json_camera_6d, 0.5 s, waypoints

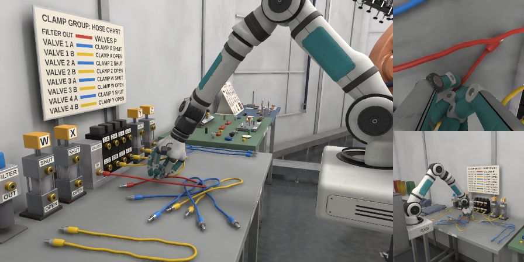R -132 154 997, -47 87 16, -33 -35 88, 14, tips 0 -9 146, -20 7 93, 16 21 146, -1 10 146, 12 4 124. Base. Camera 393, 1 -98 -22
{"arm": {"position": [-0.132, 0.154, 0.997], "rotation": [-0.817, -0.363, -0.447, -0.328, -0.346, 0.879], "gripper": 0.014, "thumb": [0.000, -0.009, 0.146], "index": [-0.020, 0.007, 0.093], "middle": [0.016, 0.021, 0.146], "ring": [-0.001, 0.010, 0.146], "little": [0.012, 0.004, 0.124]}, "base": [0.000, 0.000, 0.000]}

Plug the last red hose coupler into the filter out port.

{"arm": {"position": [-0.132, 0.154, 0.997], "rotation": [-0.817, -0.363, -0.448, -0.329, -0.344, 0.880], "gripper": 0.000, "thumb": [0.000, -0.004, 0.144], "index": [-0.020, 0.007, 0.094], "middle": [0.016, 0.021, 0.146], "ring": [-0.003, 0.003, 0.144], "little": [0.013, 0.004, 0.124]}, "base": [0.000, 0.000, 0.000]}
